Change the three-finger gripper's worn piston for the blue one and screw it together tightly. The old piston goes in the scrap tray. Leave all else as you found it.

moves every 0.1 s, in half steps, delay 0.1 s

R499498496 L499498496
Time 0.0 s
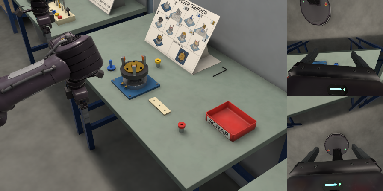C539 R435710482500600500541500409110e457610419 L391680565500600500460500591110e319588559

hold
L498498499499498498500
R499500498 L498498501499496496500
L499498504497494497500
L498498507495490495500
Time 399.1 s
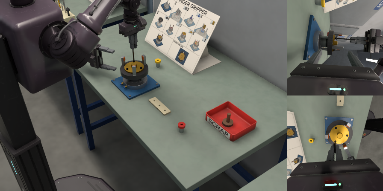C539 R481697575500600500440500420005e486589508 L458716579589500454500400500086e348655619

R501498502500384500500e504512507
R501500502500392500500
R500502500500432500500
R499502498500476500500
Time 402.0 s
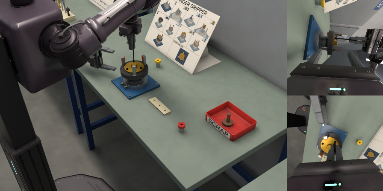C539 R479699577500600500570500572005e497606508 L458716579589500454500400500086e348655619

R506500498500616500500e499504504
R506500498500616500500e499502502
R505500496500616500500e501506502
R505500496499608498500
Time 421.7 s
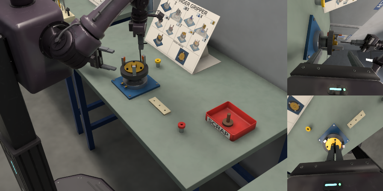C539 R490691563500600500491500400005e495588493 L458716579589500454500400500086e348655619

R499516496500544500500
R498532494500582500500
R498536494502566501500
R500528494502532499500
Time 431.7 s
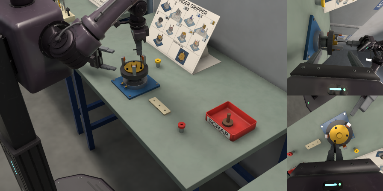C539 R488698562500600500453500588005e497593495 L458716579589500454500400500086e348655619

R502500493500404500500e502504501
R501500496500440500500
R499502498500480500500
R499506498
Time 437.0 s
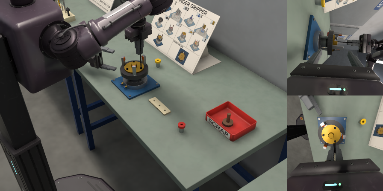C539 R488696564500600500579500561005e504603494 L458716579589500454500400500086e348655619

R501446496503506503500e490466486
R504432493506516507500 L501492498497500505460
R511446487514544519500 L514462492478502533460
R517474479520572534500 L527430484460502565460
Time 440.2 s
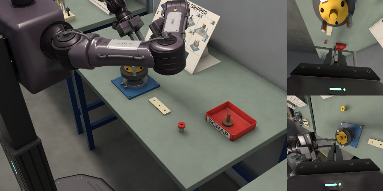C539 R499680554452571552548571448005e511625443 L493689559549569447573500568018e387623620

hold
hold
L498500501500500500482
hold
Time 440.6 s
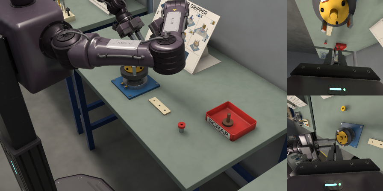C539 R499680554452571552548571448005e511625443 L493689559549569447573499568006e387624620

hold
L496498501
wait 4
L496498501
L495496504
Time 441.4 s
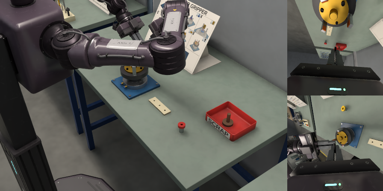C539 R499680554452571552548571448005e511625444 L493689559549569447573499568004e387624620

hold
R498498499500500500500
hold
hold
R497500497500500500518
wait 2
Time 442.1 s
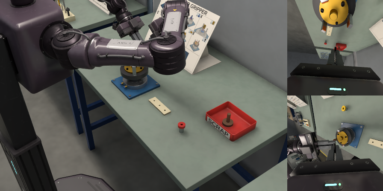C539 R499680554451570552548571449005e511625443 L492689559549570448574499568004e387623620

hold
hold
R498498501
R511480487
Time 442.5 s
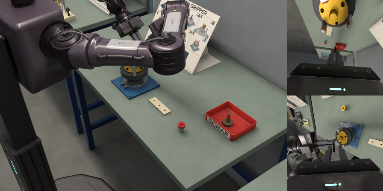C539 R499680554451570552548571448023e511625443 L492689560549569448573499568004e387624620

R533450462
R554442441499500498528
R566458431
R573476427500500500500
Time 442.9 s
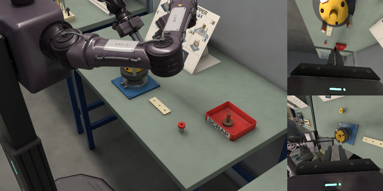C539 R510671543452571552548571448025e509623437 L492689559549569448573499568004e387624620

R578490424e493486491
R580498423e496478501
R578500424e499470511
R560500441e501466516
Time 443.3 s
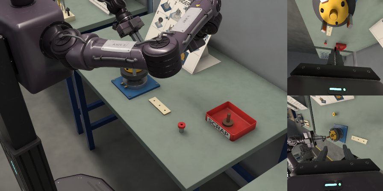C539 R528670526451570552548571448051e507619435 L493689559549569448573499568004e387624620

R527498471
hold
hold
hold
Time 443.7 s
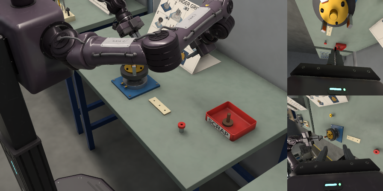C539 R532670522452571552548571448051e507617436 L492689560549569448573499568004e387624620

hold
hold
R496498499 L497498497
R494498502
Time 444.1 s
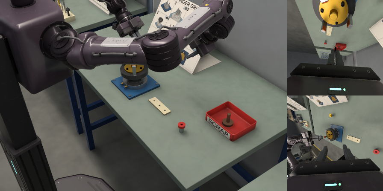C539 R532670522452571552548571448051e507617436 L493689559549569448573499568004e387624620

hold
hold
R496498499
hold
B502497495
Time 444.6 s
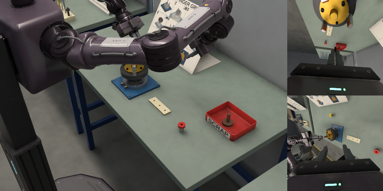C539 R532670522452571552548571448051e507617435 L492689559549569448573499568004e387624620

B505491485
B508485474
B511479463
B514473454
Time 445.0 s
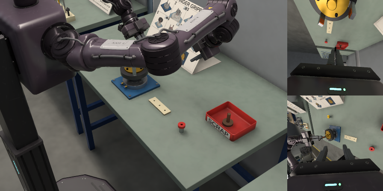C539 R539670510456571555544570444051e508617425 L503689550546569444578499563004e403624617

B517468446
B519464438
B520461432
B521458427
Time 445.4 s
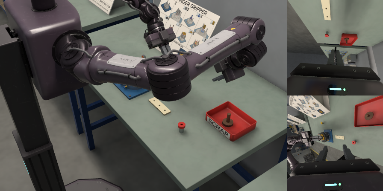C539 R556670475467571562533571437051e509617397 L528689521534569436588500547004e441624606

B522455424
B522454422
B522454422
B522455423
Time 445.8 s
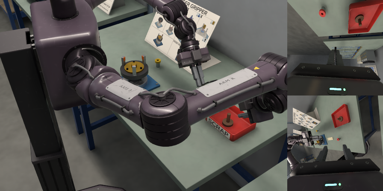C539 R567670427482571568517571432051e503617363 L550689478518569430597500525004e486624582

L494498502499500498500 B522456425
B521459430
B519463436
B517467442
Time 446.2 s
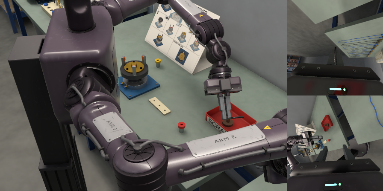C539 R567670382497571571502571429051e490617333 L561689436503569428600499503004e521624551

B515471450
B512476459
B509482469
B507489480
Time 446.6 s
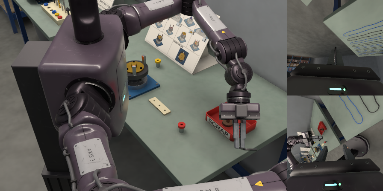C539 R561670355507571571493571430051e479617317 L563689409494569428600499490004e538624529

B504495491
L500498508
hold
hold
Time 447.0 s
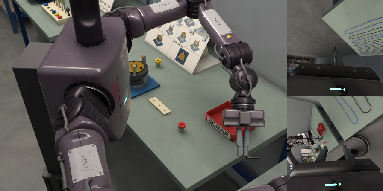C539 R561670354508571570492571430051e479617315 L563689407493569428599499489004e540624527

hold
hold
hold
hold
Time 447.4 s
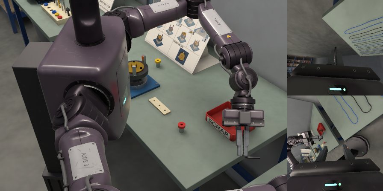C539 R561670352508571570492571430051e479617315 L563689406493569428599499489004e540624526

hold
hold
L502514558508484514500
L505528613518470528500
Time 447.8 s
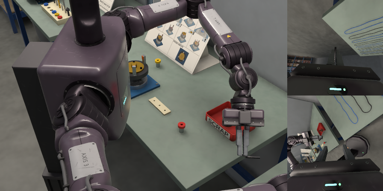C539 R561670353508571570492571430051e479617315 L564690411493571430600503494004e539624529

L506532638520464532500e460500572
L506532638520462532500e458496564
L507534635521462529500e458500558
L506534631523460529500e459504553
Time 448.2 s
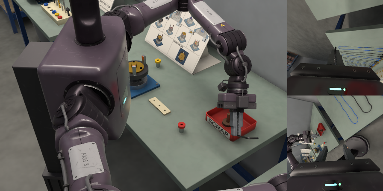C539 R561670353508571570492571430051e479617315 L566698441494579439594525524004e529624545

L506532631520458527500e455502548
L507534633520458526500e457502539
L507534635522458525500e461504538
L508534637521458523500e463504531
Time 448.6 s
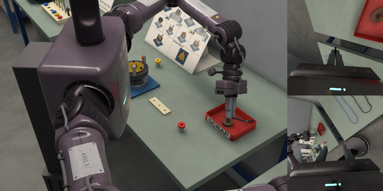C539 R561670353508571570492571430051e479617315 L568705469495587451574536556004e519625556

L509532633521456521500e466506528
L507532633520454519500e468508520
L507532633520454517500e471508516
L509532633520454517500e478506517
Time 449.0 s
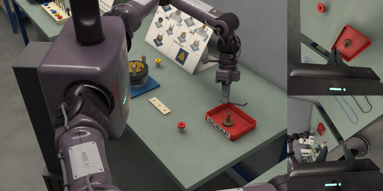C539 R561670353508571570492571430051e479617315 L570713499497593462545535582004e510627562

L509532633521454515500e484502511
L507534633520452513500
L507532633520452511500
L507530633520452511500
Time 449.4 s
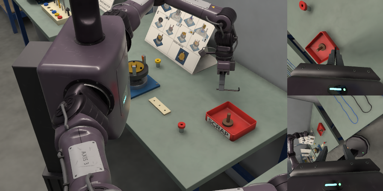C539 R561670353508571570492571430051e479617315 L572720528498597475509525596004e505629565

L506530631519452509500
L508530631519452507500
L509532633520450505500e514504492
L509530633520450503500e521504488
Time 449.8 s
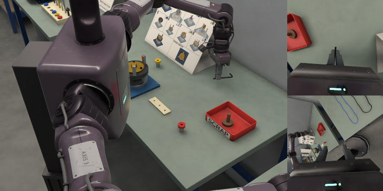C539 R561670353508571570492571430051e479617315 L574727557498599488471511595004e506630564

L508528631519452501500e528510488
L507528621518454499500e530516483
L505524576512472499500e526514482
L501518525506490498500
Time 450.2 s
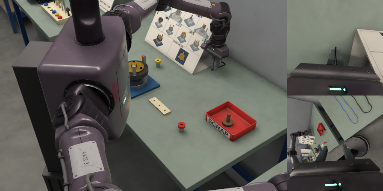C539 R561670354508571570492571430051e479617315 L575734581499600499443501582004e511633562

hold
hold
L499498496
hold
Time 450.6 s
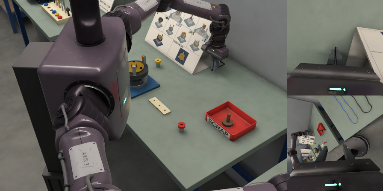C539 R561670353508571570492571430051e479617315 L576735581500600500442500582004e511633562

L499502498
L499520496500502500500
L498538494
L499534496
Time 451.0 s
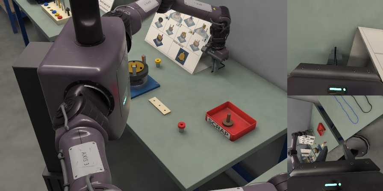C539 R561670353508571570492571430051e479617315 L576740581500600500443500582004e512635561

L499518496499500498526
L498506499
hold
hold
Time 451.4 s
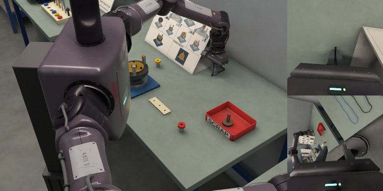C539 R561670353508571570492571430051e479617315 L576742581501600500443500582004e513636560

hold
hold
hold
hold
L498468501500500500530
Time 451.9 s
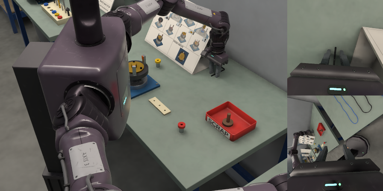C539 R561670353508571570492571430051e479617315 L576742581500600500443500582030e513636560

L498434501
L498408499
L496394499
L498386499e487462506
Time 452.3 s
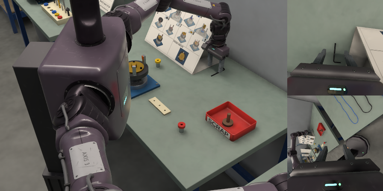C539 R561670353508571570492571430051e479617315 L576727581501600500443500582060e507630564

L497394497
L495436497
L498478499
hold
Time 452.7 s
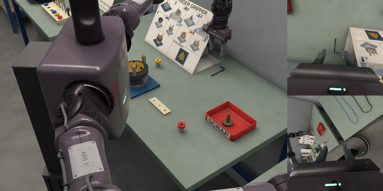C539 R561670353508571570492571430051e479617315 L576710581501600500443500582060e505626564

hold
hold
L496498499
L495498497
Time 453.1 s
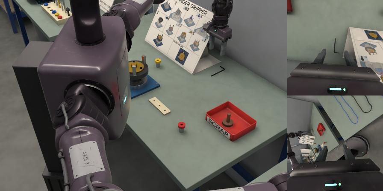C539 R561670353508571570492571430051e479617315 L576710581500600500443500582060e506626564

hold
L497498497
hold
hold
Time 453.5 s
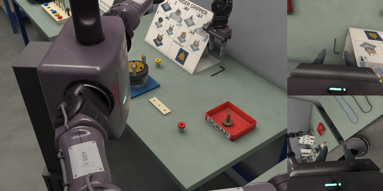C539 R561670353508571570492571430051e479617315 L576710580500600500443500582060e505626565

hold
hold
hold
hold
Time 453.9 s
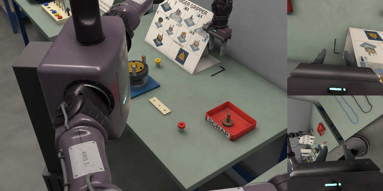C539 R561670353508571570492571430051e479617315 L576710580500600500443500582060e505626565

hold
hold
hold
hold
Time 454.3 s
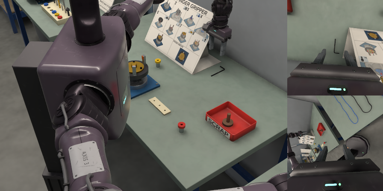C539 R561670353508571570492571430051e479617315 L576710580500600500443500582060e505626565

done
